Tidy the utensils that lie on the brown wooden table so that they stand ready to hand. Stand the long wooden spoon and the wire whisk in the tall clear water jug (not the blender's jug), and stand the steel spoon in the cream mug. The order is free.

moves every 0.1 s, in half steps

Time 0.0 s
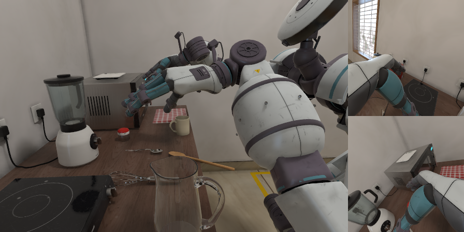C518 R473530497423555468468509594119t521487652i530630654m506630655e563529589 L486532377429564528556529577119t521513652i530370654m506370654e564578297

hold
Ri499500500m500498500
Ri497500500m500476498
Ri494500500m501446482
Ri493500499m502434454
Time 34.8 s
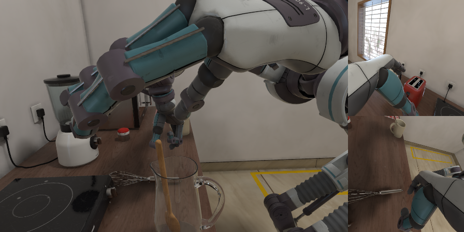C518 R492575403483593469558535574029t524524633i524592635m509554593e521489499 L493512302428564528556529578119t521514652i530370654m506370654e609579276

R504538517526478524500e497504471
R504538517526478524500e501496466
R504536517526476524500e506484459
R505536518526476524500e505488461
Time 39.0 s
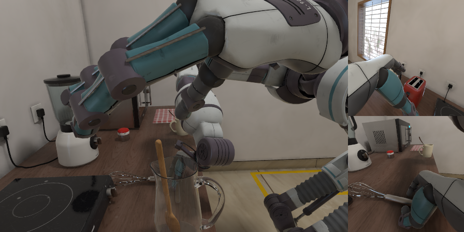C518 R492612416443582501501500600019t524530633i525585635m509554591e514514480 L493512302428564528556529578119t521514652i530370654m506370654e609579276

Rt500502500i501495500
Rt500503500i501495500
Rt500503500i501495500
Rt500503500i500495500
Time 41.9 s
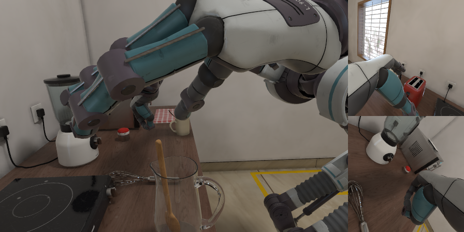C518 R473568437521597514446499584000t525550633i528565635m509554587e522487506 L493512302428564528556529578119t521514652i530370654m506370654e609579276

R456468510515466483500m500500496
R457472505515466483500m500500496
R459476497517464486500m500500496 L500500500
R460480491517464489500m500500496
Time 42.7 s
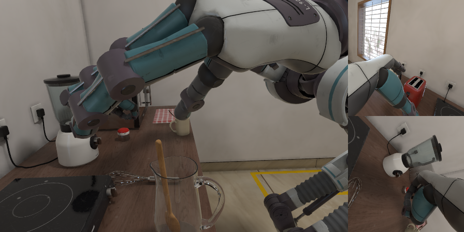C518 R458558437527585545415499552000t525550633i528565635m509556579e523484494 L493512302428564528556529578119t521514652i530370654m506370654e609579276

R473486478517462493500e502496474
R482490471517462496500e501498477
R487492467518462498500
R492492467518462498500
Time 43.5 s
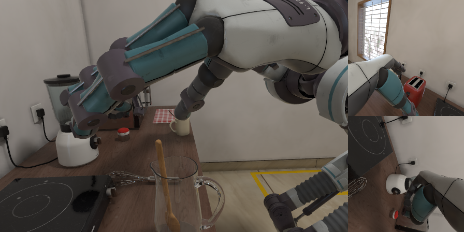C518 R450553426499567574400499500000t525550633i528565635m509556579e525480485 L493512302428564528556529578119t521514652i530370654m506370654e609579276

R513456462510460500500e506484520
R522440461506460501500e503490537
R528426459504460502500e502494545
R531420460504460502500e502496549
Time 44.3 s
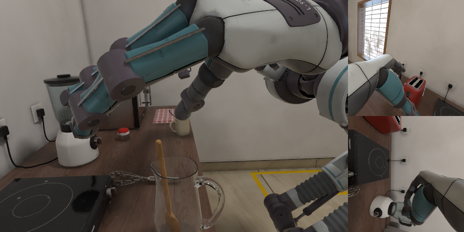C518 R458524409456560566416498446000t525550633i528565635m509556579e527477498 L493512302428564528556529578119t521514652i530370654m506370654e609579276

R532416461504460502500
R534416457504460502500
R541418450502460503500
R548424443501460502500
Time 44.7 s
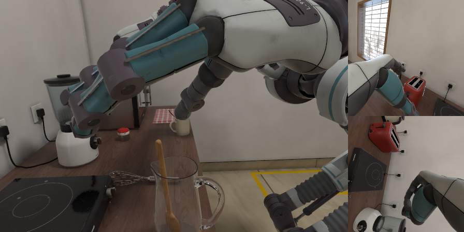C518 R464507400438557553434498425000t525550633i528565635m509556579e531470503 L493512302428564528556529578119t521514652i530370654m506370654e609579276

R556434433503462501500
R563446423503466501500
R572464414501472502500
R576478409501478502500
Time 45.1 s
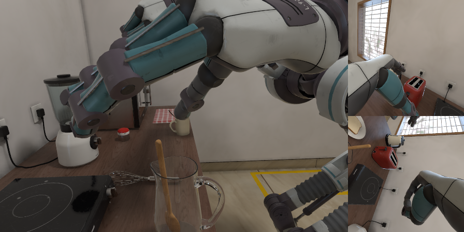C518 R476496384426556538454499411000t525550633i528565635m509556579e534466500 L493512302428564528556529578119t521514652i530370654m506370654e609579276

R577494411500484500500
R577500411500488500500
R575508415500490500500e497506425
R571508420501492502500e487524424
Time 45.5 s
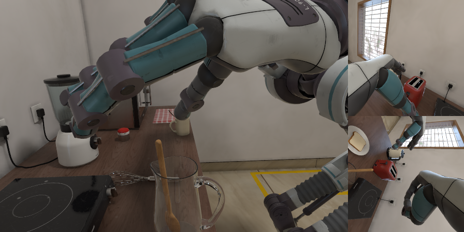C518 R490495368423555532462500408000t525550633i528565635m509556579e535463487 L493512302428564528556529578119t521514652i530370654m506370654e609579276

R553510439500494500500
R533506460
R515502483
L501498502
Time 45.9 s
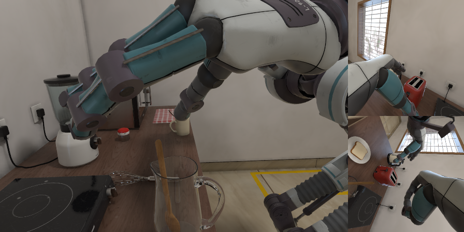C518 R499496357422555529465500406000t525550633i528565635m509556579e534466478 L493513302428564528556529578119t521514652i530370654m506370654e609579276

R500500500
hold
hold
hold
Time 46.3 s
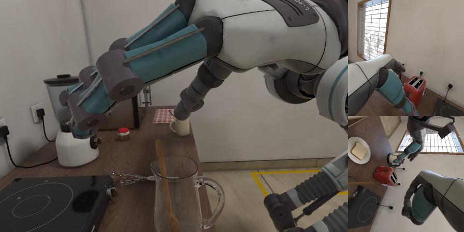C518 R499496357422555529465500406000t525550633i528565635m509556579e534466478 L493512302428564528556529578119t521514652i530370654m506370654e609579276

hold
R500498500
hold
hold
R500500500
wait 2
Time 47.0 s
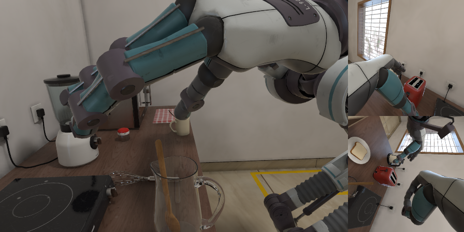C518 R499496357422555529465500406000t525550633i528565635m509556579e534466478 L493512302428564528556529578119t521514652i530370654m506370654e609579276

R497512507498506497500t500502499i500499499m500500501
R496526512493514493500t499492501i498510500m500499506
R495542521488522489500t499480501i497518500m500498510
R492552527485530486500t500477502i497522501m500500508
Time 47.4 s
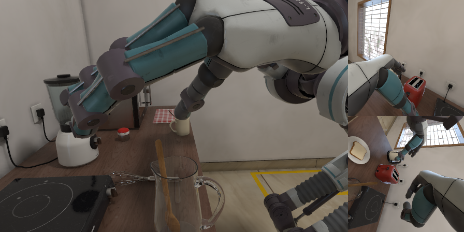C518 R499502360428561534455496411009t524537634i526579635m509554587e533467478 L493512302428564528556529578119t521514652i530370654m506370654e609579276

R491560530484534484500t500483500i498517500m500501508
R491562530482534484500t500491500m500500505
R490562531482534484500t500496499
R489560534482536484500m500500501
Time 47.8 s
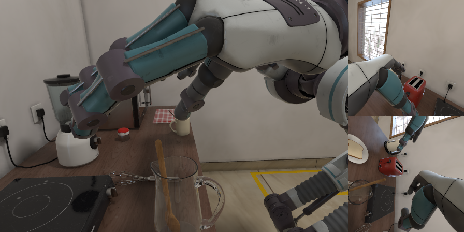C518 R498515366445573540435492425028t524524633i525592635m509554593e529473478 L493512302428564528556529578119t521514652i530370654m506370654e609579276

R489562534483536482500
R490562531483536482500
R490562531483536485500
R489560534481536486500
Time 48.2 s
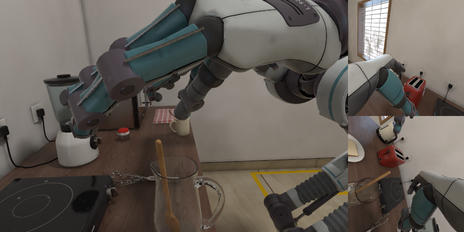C518 R497526372462582542419492442029t524524633i525592635m509554593e525480479 L493512302428564528556529578119t521514652i530370654m506370654e609579276

R490560536482536488500e477548516
R490560536482536488500
R494560533482536491500
R494556533481536494500e489522520
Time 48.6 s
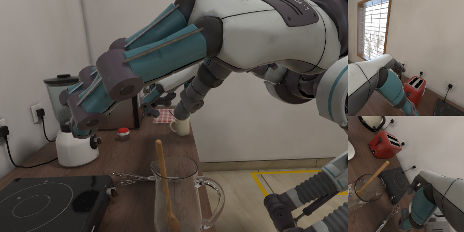C518 R496540380480591536406492468029t524524633i525592635m509554593e521490483 L493512302428564528556529578119t521514652i530370654m506370654e609579276

R494556533479536495500e497502521
R494552533481538496500e499500523
R497554534481538496500e501496519
R495554532482538498500e501496519
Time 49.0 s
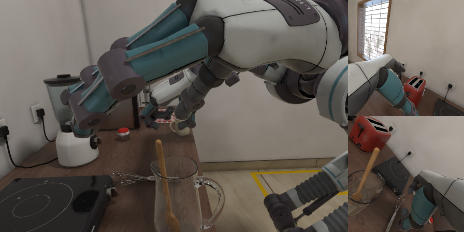C518 R495551386491596527400492494029t524524633i525592635m509554593e520491487 L493512302428564528556529578119t521514652i530370654m506370654e609579276

R495548532482538502500e496510515
R498550533482538502500e490526514
R499548530482538505500e499502513
R499546530483538507500e504488509
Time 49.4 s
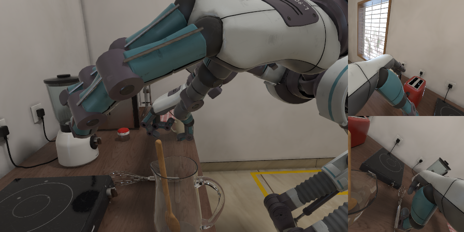C518 R495562392493599516403490522029t524524633i525592635m509554593e519493491 L493513302428564528556529578119t521514652i530370654m506370654e609579276

R500542529484538509500
R502540528485538510500
R500542529485538510500e501498494
R501540526486538512500e504488492
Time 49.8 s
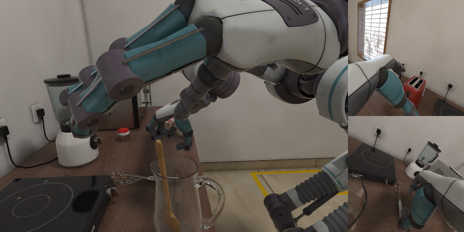C518 R494570398490599507413488548029t524524633i525592635m509554593e519493492 L493513302428564528556529578119t521514652i530370654m506370654e609579276

R503536525487538513500e502494492
R506536523487538513500e494516492
R503536525487538513500e501496484
R503538525487538513500e503492483
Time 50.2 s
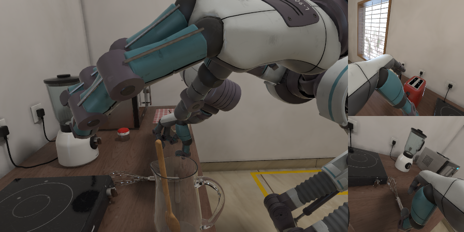C518 R495577402481598501430486570029t524524633i525592635m509554593e519493490 L493512302428564528556529578119t521514652i530370654m506370654e609579276

R503534525487538513500e500502486
R506536523487538513500e500500483
R504536524487538513500e504492478
R501536523489538515500e501500480
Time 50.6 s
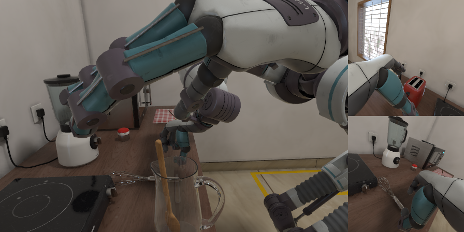C518 R495583406472596498449487585029t524524633i525592635m509554593e520492486 L493512302428564528556529578119t521514652i530370654m506370654e609579276

R504538524487538513500e492526491
R503538522487536513500e488536496
R503538525487536513500e489534498
R504538524487538513500e495518489
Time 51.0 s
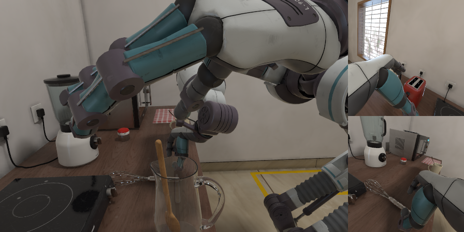C518 R496592412461592498477492597029t524524633i525592635m509554593e518498486 L493512302428564528556529578119t521514652i530370654m506370654e609579276

R503534522487538513500e502498482
R504532519488534511500e501500484
R503524515491526508500
R501518512493518505500
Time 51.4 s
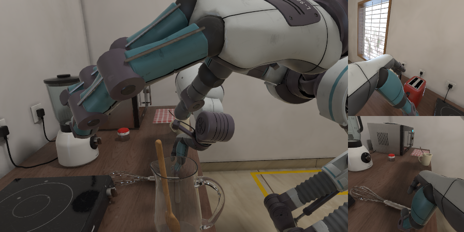C518 R496597415454589500499499600029t524524633i525592635m509554593e517499483 L493512302428564528556529578119t521514652i530370654m506370654e609579276

hold
hold
R502500499
hold
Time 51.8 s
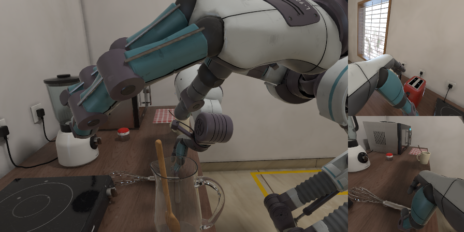C518 R496598416454589501501500600029t524524633i525592635m509554593e517500484 L493512302428564528556529578119t521514652i530370654m506370654e609579276

hold
R500516500
R500534500
R500552500
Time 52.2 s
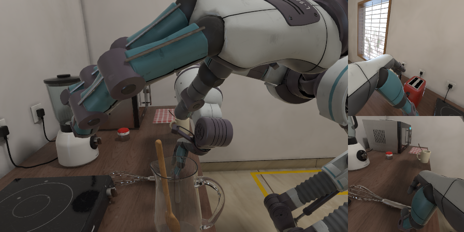C518 R496601416454589501501500600029t524524633i525592635m509554593e516502483 L493512302428564528556529578119t521514652i530370654m506370654e609579276

R499556498
R500556500
R502548499
R502536499
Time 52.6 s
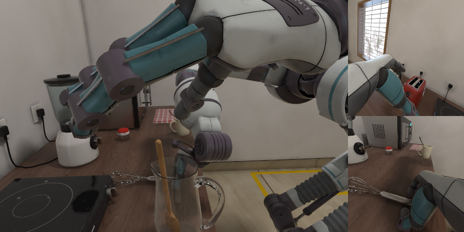C518 R496613416454589501501500600029t524524633i525592635m509554593e515509481 L493512302428564528556529578119t521514652i530370654m506370654e609579276

R500524500
R498512501
hold
hold
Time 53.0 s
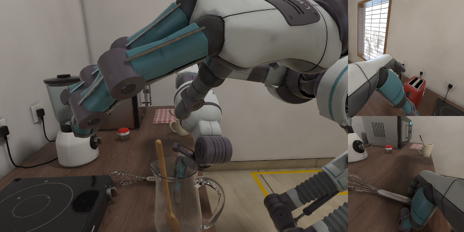C518 R496615416454589501501500600029t524524633i525592635m509555593e515511480 L493512302428564528556529578119t521514652i530370654m506370654e609579276

hold
R500502500t500501501i500499501
R500500500t500505500i500496500
hold
Rt500505500i501495500
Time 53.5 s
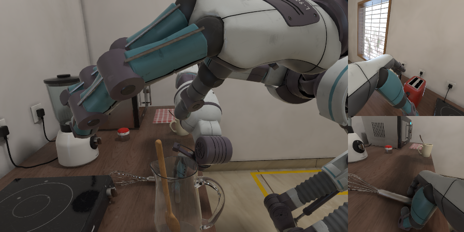C518 R496615416454589500501500600025t524527633i525589635m509555593e515511480 L493512302428564528556529578119t521514652i530370654m506370654e609579276

Rt500503500i501495500
hold
Rt500502500i500496500
Rt500502500i500496500
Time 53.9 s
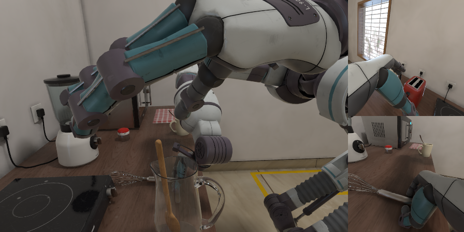C518 R496615416454589500501500600018t524531633i526583635m509555593e515511480 L493512302428564528556529578119t521514652i530370654m506370654e609579276

Rt500503500i500496500
Rt500503500i501496500
Rt500504500i501496501
Rt500504500i501496501
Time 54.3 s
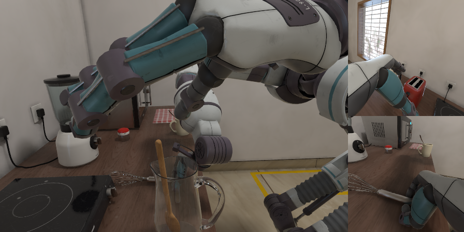C518 R496615416454589501501500600012t525534633i527578635m509555593e515511480 L493512302428564528556529578119t521514652i530370654m506370654e609579276

Ri500495500
Rt499503500i500495500
Rt500499500i500499500
Rt500501499i501498499m500500499
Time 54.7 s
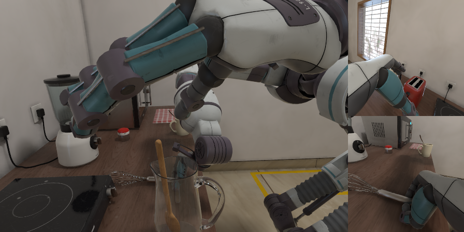C518 R496615416454589501501500600008t524536634i527575636m509555593e515511480 L493512302428564528556529578119t521514652i530370654m506370654e609579276

Rt500503498i501496497m500499496
Rt500505498
Ri500496498m500500496
Rt500506498i500494498m500500496
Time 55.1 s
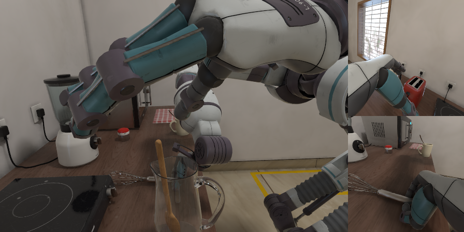C518 R496615416454589501501500600007t524537633i527574635m509554589e515511480 L493512302428564528556529578119t521514652i530370654m506370654e609579276

Rm500500496
Ri501494498m500500496
R500498500m500500496
R498486501501498494500
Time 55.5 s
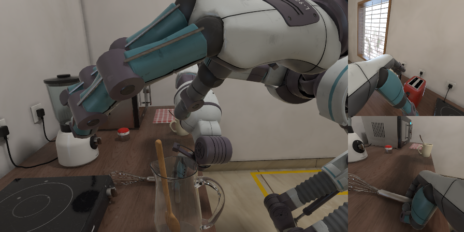C518 R496615416454589501501500600006t524537633i527574635m509554583e515511480 L493512302428564528556529578119t521514652i530370654m506370654e609579276

R498472504501498487500m500500496
R494450509500496478500e505466535
R492434513500494471500e507456546
R486420519501490466500m500502499
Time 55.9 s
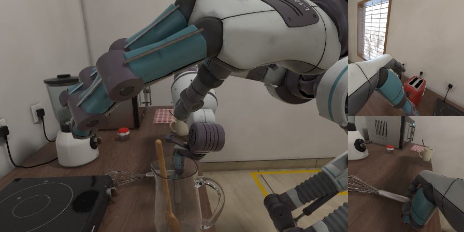C518 R496606417466594500499500600006t524537633i527574635m509554580e515505486 L493513302428564528556529578119t521514652i530370654m506370654e609579276

R484418526503488462500
R478422535503484462500
R475428534503482466500
R483454524503488479500
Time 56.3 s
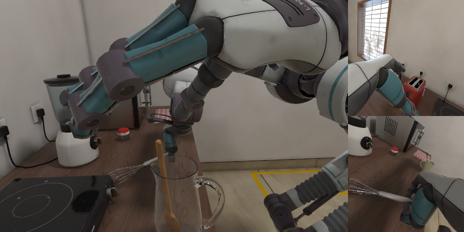C518 R493591423490600499488500599007t524537633i527574635m509556579e518498498 L493512302428564528556529578119t521514652i530370654m506370654e609579276

hold
R500498500502498499500
hold
R499500498500500500500
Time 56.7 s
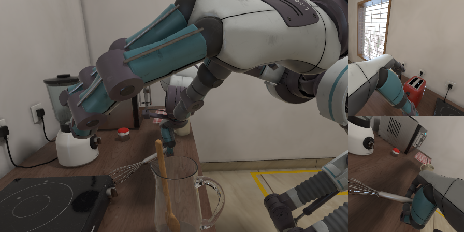C518 R492589424495600500485499599007t524537633i527574635m509556579e518497500 L493513302428564528556529578119t521514652i530370654m506370654e609579276

hold
R493486507501496494500
R480460524504486481500
R466442535505478472500
